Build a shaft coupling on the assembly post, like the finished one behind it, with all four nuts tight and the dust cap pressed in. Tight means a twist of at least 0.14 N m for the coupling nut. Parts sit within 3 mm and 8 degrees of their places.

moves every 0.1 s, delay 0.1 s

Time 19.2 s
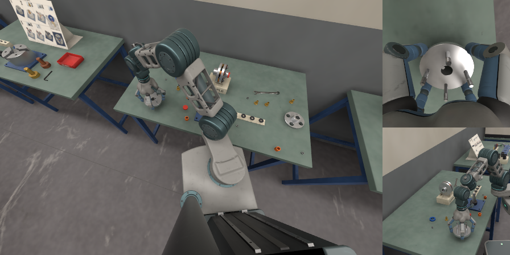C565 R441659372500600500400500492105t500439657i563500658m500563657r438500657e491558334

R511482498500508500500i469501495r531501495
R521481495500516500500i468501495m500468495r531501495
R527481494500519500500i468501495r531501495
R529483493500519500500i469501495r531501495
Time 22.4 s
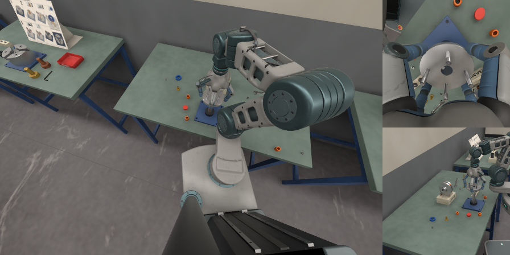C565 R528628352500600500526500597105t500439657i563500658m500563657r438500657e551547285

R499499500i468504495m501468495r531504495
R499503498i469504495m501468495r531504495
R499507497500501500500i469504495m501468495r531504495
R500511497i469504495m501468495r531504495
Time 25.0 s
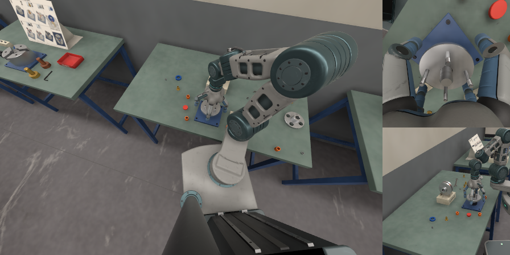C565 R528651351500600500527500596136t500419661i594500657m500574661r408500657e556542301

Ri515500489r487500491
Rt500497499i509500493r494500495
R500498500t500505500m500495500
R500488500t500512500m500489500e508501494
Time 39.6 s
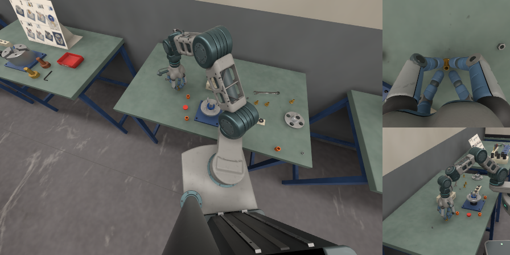C565 R478661400500600499531500595021t500480657i520500657m500520658r480500658e516564349

R500501500t500499500r499500500
Rr499500501
R500500500m500501500
Rt500505500i496500500m500495500r504500500
Rr505500500
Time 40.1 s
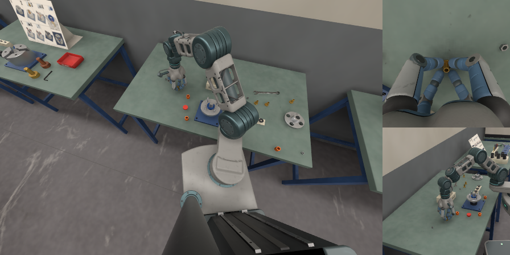C565 R478662400500600500531500595021t500480657i520500657m500519657r480500658e516564349

Rt500505500i496500500r505500500
Rt500504500i496500500m500496500r505500500
Rt500501499i498500499m500498499r502500499
Rt500504498i494500497m500493497r506500497
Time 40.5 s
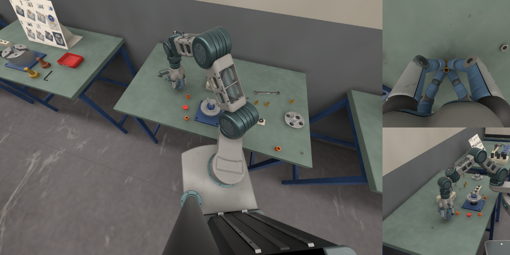C565 R478662400500600500531500595011t500485658i515500657m500515658r485500658e516564349

Rt500506496i490500495m500489494r510500494
Rt500507497i490500495m500488494r511500494
Rm500489494
Rt500506497
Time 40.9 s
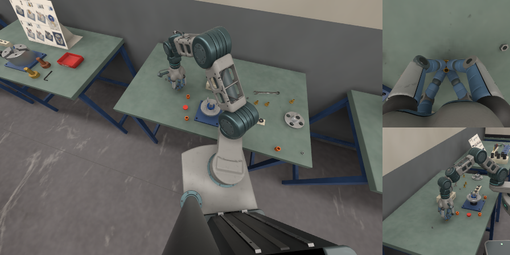C565 R478662400500600500531500595008t500486657i514500656m500514657r487500657e516564349

hold
Rr509500495
hold
R500497500
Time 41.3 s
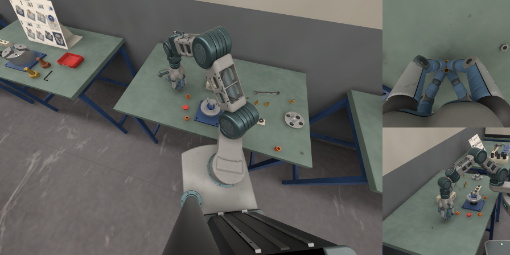C565 R478662400500600500531500595008t500486657i514500656m500513657r487500657e516564349

R500491500
R505483495
R515477487
R525473479
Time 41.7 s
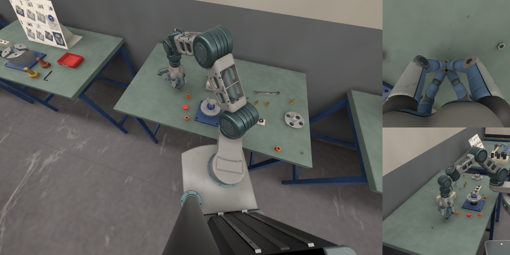C565 R480657399500600500531500595008t500486657i514500656m500513657r487500656e520560345

R532474473
R535476469e536478470
R536477468e537480468
R537477468e536481467
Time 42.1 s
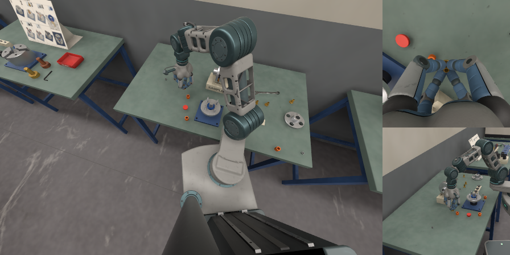C565 R491648389500600500531500595008t500486657i514500656m500513657r487500656e530552336

R536477468e535483466
R536477468e535485465
R537477468e535488464
R536478468
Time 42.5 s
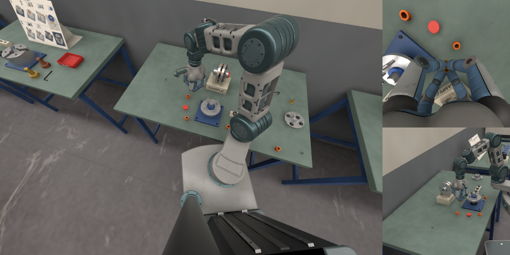C565 R508637374499600501531500595008t500486657i514500656m500513657r487500656e549544317

R535479469
R530486474
R522497482
R512503490
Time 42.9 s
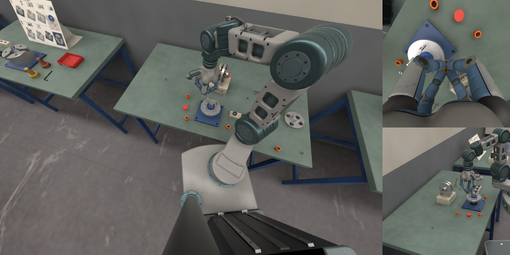C565 R520630363499600501531500595008t500486657i514500656m500513657r487500656e558542306

R504503496
R501500499
hold
hold
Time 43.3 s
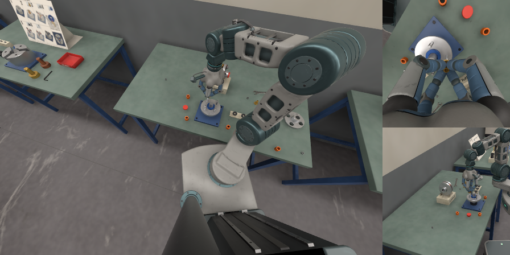C565 R523631360500600500531500595008t500486657i514500656m500513657r487500656e561542303

hold
R500503501
R500506501
R500510501
R500512500
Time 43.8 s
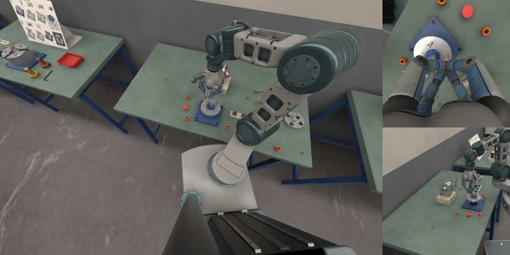C565 R523633361500600500531500595008t500486657i514500656m500513657r487500656e560542304

R500514500
R500514500
R500513500
R500513500
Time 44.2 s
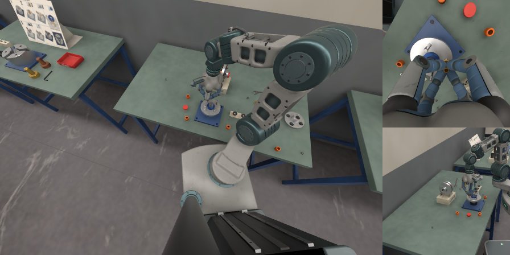C565 R523639361500600499531500595008t500486657i514500656m500513657r487500656e559542306

R500513500
R500512500
R500507500
Rm500489494r508499496
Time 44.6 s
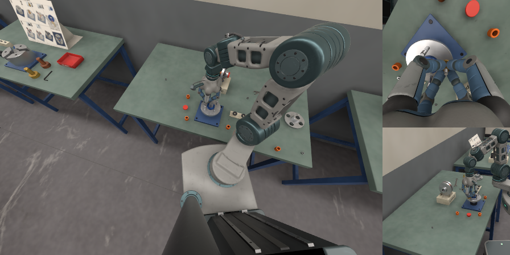C565 R523644361500600500531500595008t500486656i514500656m500513657r487500656e557542309

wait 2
Rt500503498i495500497m500494497r504500498
Rt500501500i501500500m500501500r501500500
Rt500498500i502500500m500502500r498500500
Rt500496500i504500500m500504500r496500500
hold
Ri502500500m500502500
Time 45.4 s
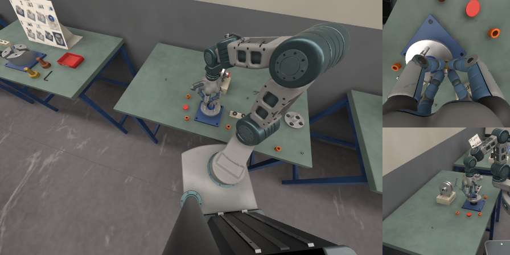C565 R523644361500600500531500595015t500483656i517500656m500517657r483500657e557542308

Rm500502500r498500500
Rt500499501i501500501m500502501
Rt500499501i502500501r498500501
Rt500499501
Rt500499500m500501500
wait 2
R500493500t500497500i503500500m500504500r497500500
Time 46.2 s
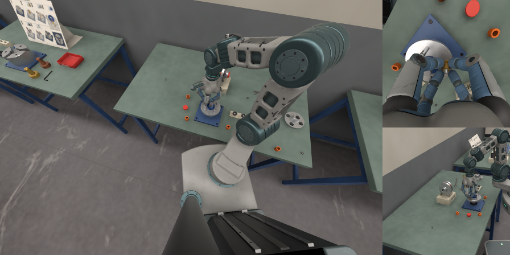C565 R523644361500600500531500595020t500480657i520500657m500520658r480500658e557542308

R500485500
R500477500i503500500m500503500r497500500
R502474500
R514476502
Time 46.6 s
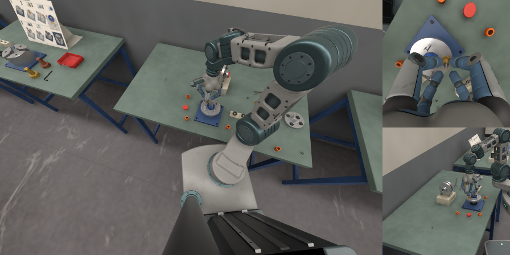C565 R524635361500600500531500595026t500477657i523500657m500523658r477500658e560542305

R529482504
R541492505500500500500
R548501506
R551507506
